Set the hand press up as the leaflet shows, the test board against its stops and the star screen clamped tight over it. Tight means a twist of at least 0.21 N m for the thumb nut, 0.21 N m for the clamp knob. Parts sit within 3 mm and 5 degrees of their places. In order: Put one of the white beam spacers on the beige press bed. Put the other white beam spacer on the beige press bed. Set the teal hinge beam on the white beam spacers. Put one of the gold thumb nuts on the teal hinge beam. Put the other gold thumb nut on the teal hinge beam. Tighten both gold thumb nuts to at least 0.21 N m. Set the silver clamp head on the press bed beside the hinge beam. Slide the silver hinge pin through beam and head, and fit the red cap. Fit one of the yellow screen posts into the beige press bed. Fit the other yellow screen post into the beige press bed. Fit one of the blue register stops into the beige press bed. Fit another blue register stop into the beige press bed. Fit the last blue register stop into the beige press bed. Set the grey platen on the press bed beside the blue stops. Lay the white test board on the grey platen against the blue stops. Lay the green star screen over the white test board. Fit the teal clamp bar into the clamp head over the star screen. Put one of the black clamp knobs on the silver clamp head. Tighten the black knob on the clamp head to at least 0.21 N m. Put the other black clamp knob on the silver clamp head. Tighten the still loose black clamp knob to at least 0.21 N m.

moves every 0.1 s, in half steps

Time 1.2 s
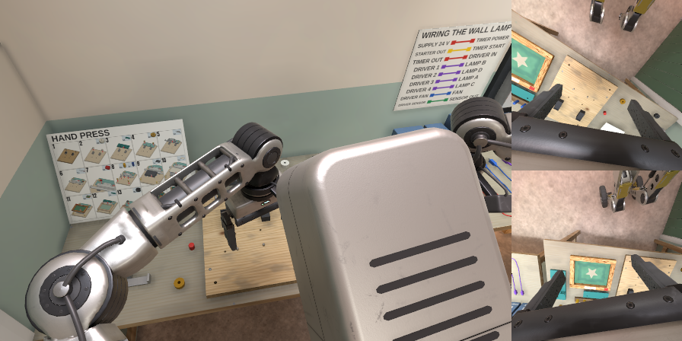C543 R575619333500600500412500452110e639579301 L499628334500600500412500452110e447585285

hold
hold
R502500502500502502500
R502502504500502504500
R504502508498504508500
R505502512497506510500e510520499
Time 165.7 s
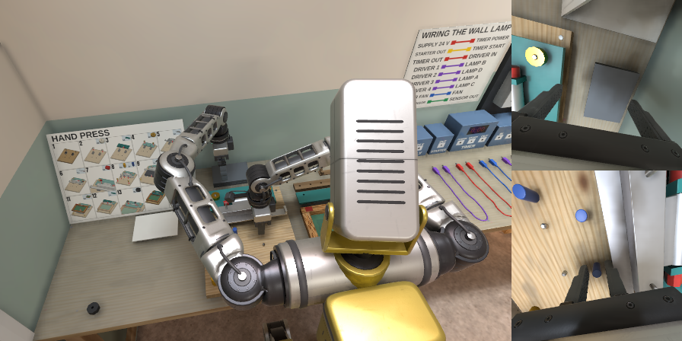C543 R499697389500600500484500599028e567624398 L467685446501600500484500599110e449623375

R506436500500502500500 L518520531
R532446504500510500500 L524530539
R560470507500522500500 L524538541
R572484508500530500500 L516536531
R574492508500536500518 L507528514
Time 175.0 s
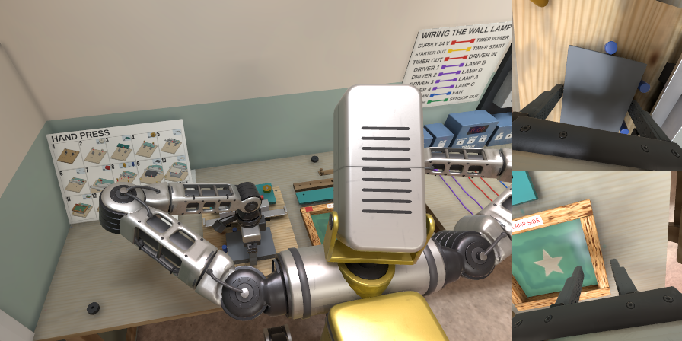C543 R595689393500600500599500516046e661623367 L490699373500600500484500599108e428620346

R500502500 L502494500
R500514500 L502468500
R498524500 L498442502
R498526500 L474438507e484482457
R498522500 L443446515e473496438
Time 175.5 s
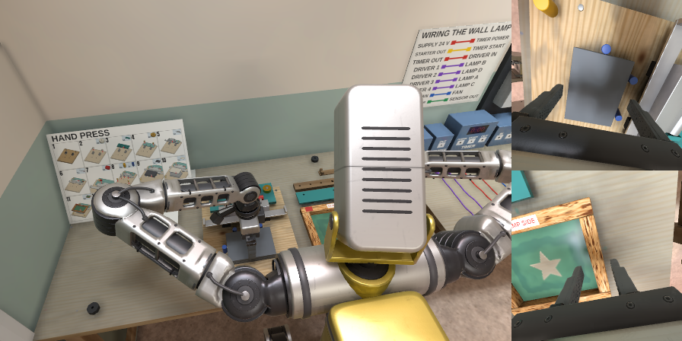C543 R595693393500600500599500516046e661624368 L488689374500600500484500599108e427617341

R498512500 L419462524
R500504500 L402476529
L396488530
L394492530
L396498532
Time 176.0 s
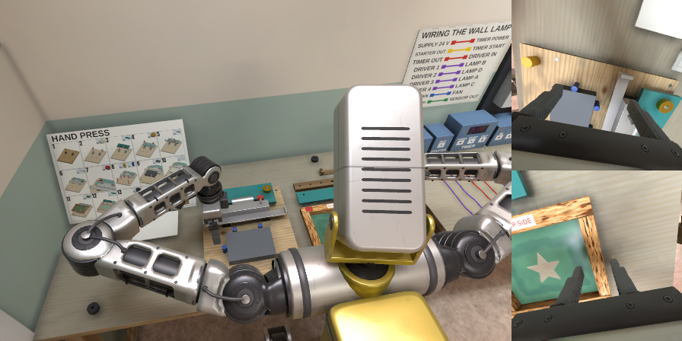C543 R595695393500600500599500516046e661625368 L463682381501600500484500599108e419625324

L398502532e492516471
L396504534
L394506536
L396510534
L398514534
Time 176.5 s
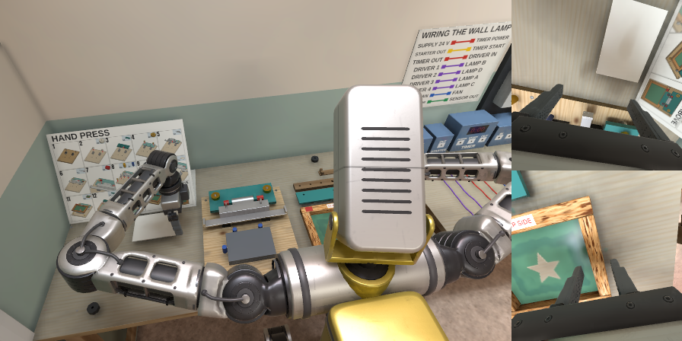C543 R595695393500600500599500516046e661625368 L435684390501600499484501599108e417629320

L400522533
L408530529
L435534520
L463534512
L484522507
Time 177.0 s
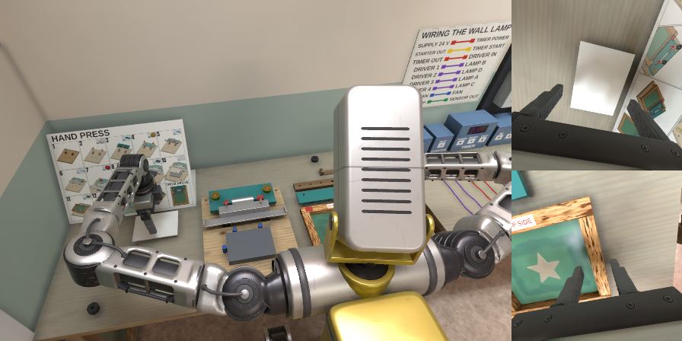C543 R595695393500600500599500516046e661625368 L415691396501600500484501599108e418630324

hold
hold
L500500500500500500500
hold
R500502500 L500504500
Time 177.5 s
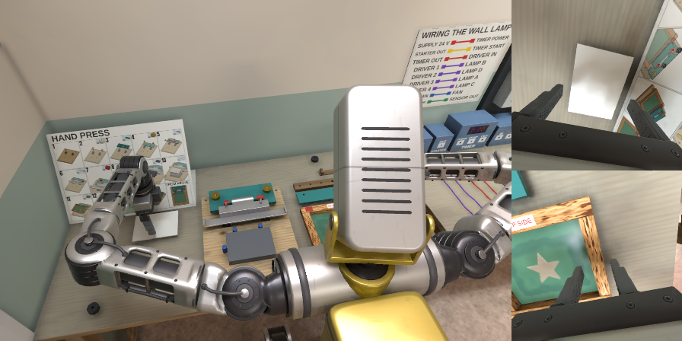C543 R595695393500600500599500516046e661625368 L414692396500600500484500599108e418631324

R500518500 L496520500
R502534500498502500500e504524506 L494536500
R500540500e501532510 L494542500
R500536500500500500500 L496538500
R498522500 L498526500e498518498
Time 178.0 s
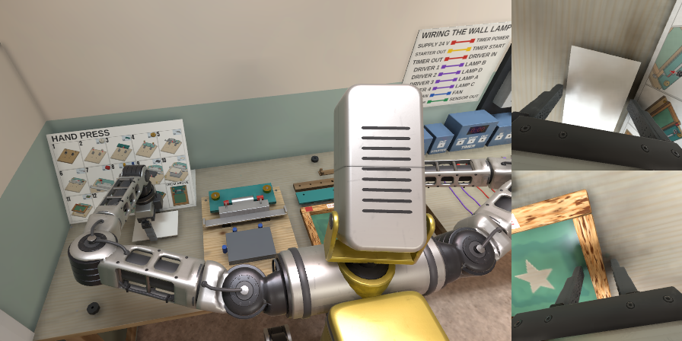C543 R595703393500600499599500516046e661630370 L413701396500600499484501599108e418632325

R500510500 L500512500e498516498
L500504500e500502500
Le500500498
hold
R498500500500500500468 L500500498500500498481
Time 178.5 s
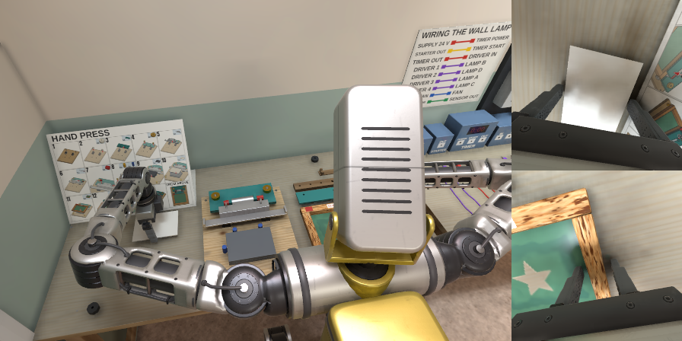C543 R595704393500600500599500516046e661630370 L413702396500600500484500599107e418634325

hold
R500500500 L500500500
hold
R500498500 L500498500
R500488500 L500488500
R498474498 L502474498
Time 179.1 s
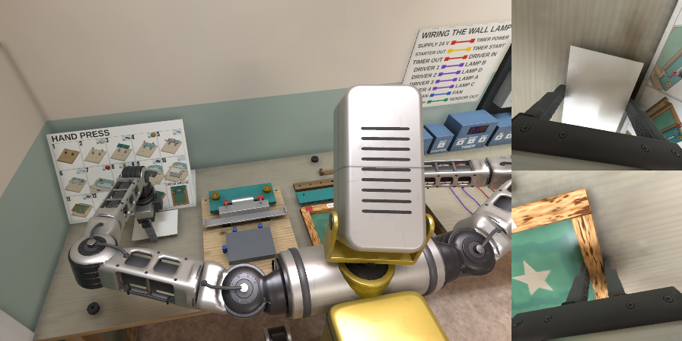C543 R595702393501600500599499516025e661630371 L413700396501600500484500599099e418634325

R490454497 L519460483
R480436495 L540450466
R461430490 L561450451
R445434485e464450528 L575460444
R435446484 L585468451
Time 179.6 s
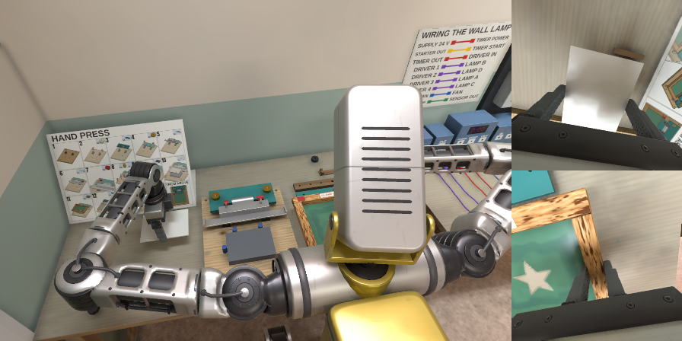C543 R585686390501600500599499516025e656622374 L428688385500600501484499599099e416635315

R435460486 L592472461
R451482489 L600476469
R468500492 L604480472
R484504497 L603482478e505474526
L603484484
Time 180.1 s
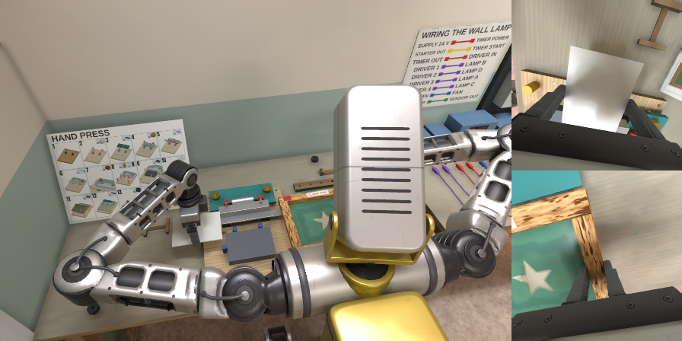C543 R576683388501600500599499516025e646615382 L455682378500600500484500599099e416633315

R500498500500500504500 L603484486
L603488484
L605494484
L603504484
L593524485e532466574
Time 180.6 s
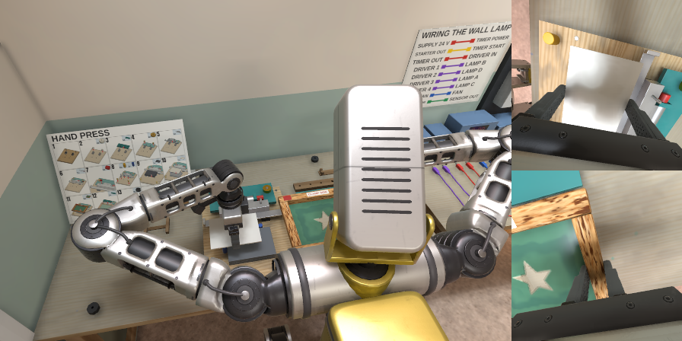C543 R576683388501600500599499516025e646615381 L482681373500600500484500599099e421623332

R500500500500500504500 L579542488
L550550493
L524546495
L508528498
hold
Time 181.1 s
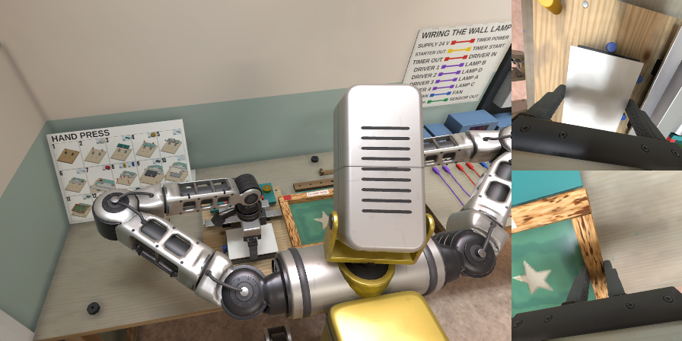C543 R576683388500600500599500516025e647616381 L491691372501600500484500599099e426622344

hold
hold
L500504500500500496500
L502510500502500492500
L502512500503500488500
L502510500503500488500
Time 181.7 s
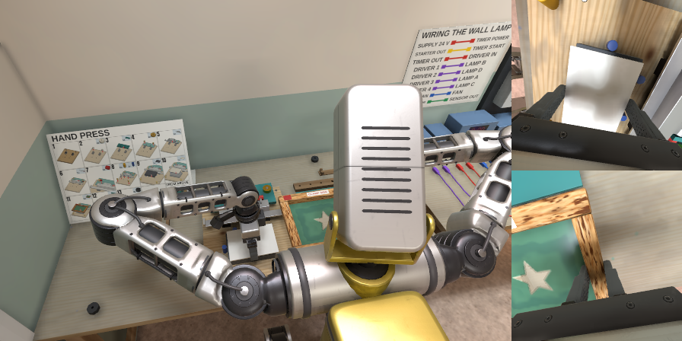C543 R576683388500600500599500516025e647616381 L491693372506600501484500599099e424624341

L502510500501500488500
L504512500501500488500
L504512500503500486500
R498498500 L504512500503500486500
L504514500501500488500
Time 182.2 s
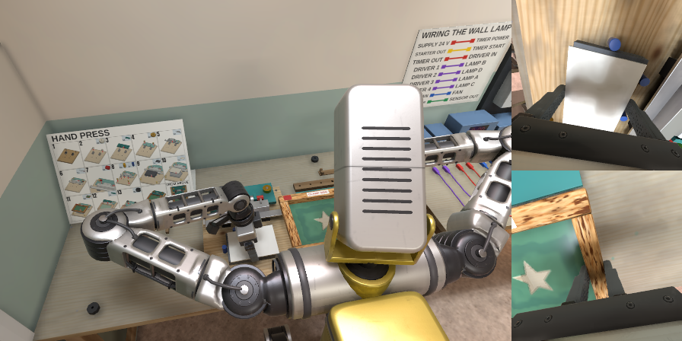C543 R576683388500600500599500516025e646616381 L492694372517599504484499599099e421628335

L506518500499500490500
L506520500496500492500
L504522500
L502522502
L498522504
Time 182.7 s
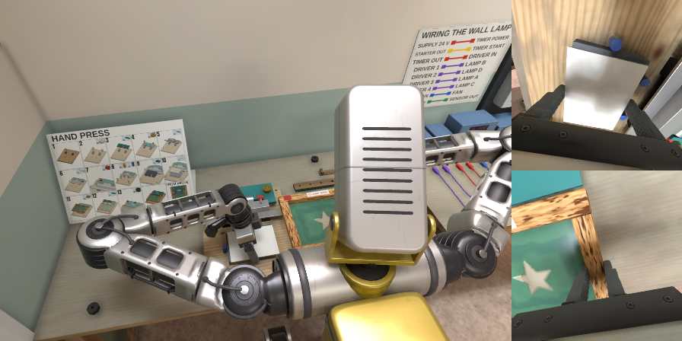C543 R576683388500600500599500516025e646616381 L492695372520598507483497599099e420630333

L496522506
L494522508
L494522508
hold
hold
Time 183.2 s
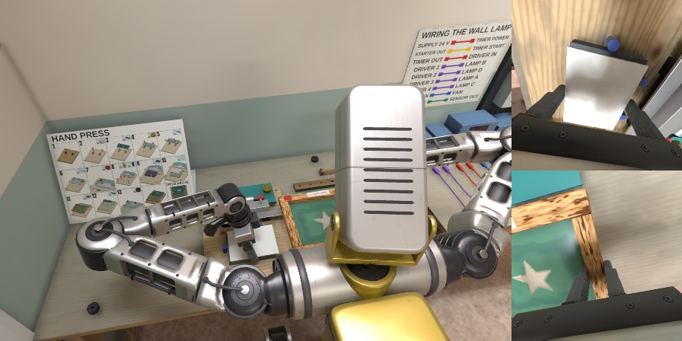C543 R576683388500600500599500516025e646616381 L492695373521598506484497599099e420630332

L496514502
L498506500
L498502498
L500500496496500500514
hold
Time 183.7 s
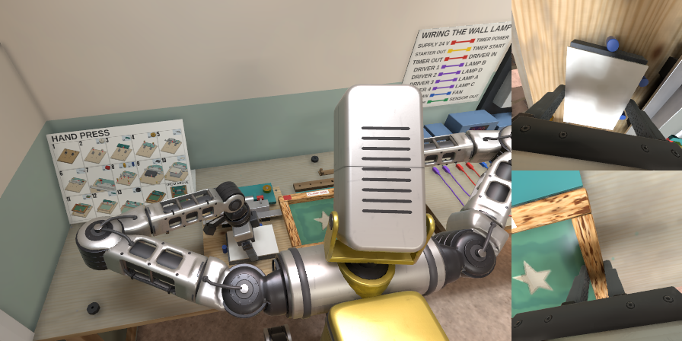C543 R576683388500600500599500516025e646616381 L492694373522598504485499599100e420630332

hold
hold
L500500500498498502500
L500500502497498512500
L500500502497500522500e523466547
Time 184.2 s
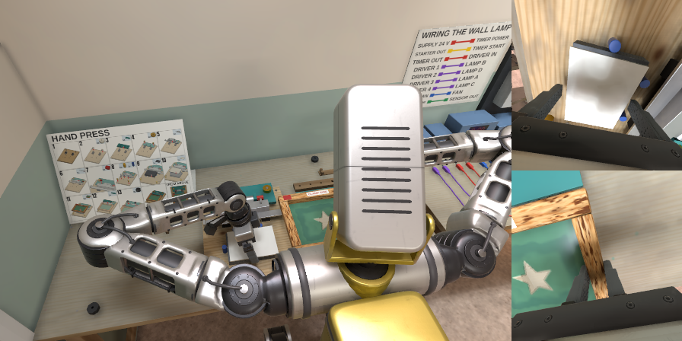C543 R576683388500600500599500516025e646616381 L492694372518598503484500599110e421629335

L500500502496500528500
L500500502496500528500
L500500500497500518500
hold
hold
